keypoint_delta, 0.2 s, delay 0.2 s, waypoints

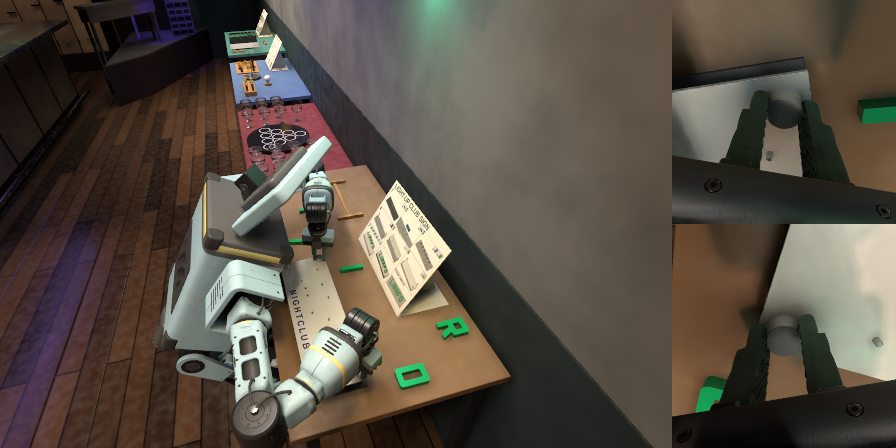R 45 956 545, 0 100 0, -74 0 68, 23. L -81 955 1007, 0 100 -1, 99 0 -12, 24. Base. Camera 1018, -1 62 78, 100 2 0

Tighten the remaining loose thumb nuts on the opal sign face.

R501500501467500496532500505 L501501502475500480525500524 B500500500
